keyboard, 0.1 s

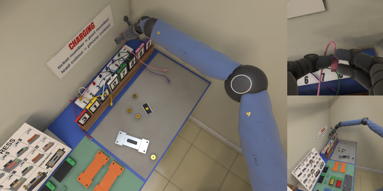R -114 909 707, -49 80 34, 72 15 67, 6, tips 0 -17 159, 15 8 162, -15 14 160. Base. Camera 1880, 1 94 35, 100 -1 0

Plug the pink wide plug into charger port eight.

> a4 f8 w1 x6 thumb 0 -1 1
